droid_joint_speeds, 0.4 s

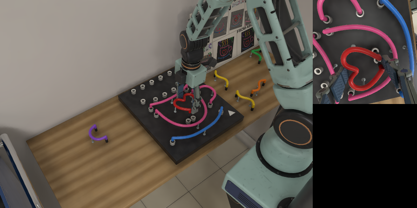R joints -6 30 -15 126 16 27 76, 410 -46 872, -1 0 -100, -99 13 1, 73. Torso joints 378. Base. Camera -51 547 1695, 48 -46 -75, -69 -72 0

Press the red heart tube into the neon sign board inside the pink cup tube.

[0.07, 0.10, 0.08, 0.00, 0.07, -0.11, -0.07, 0.51, 0.000, 0.000, 0.000, 0.000]
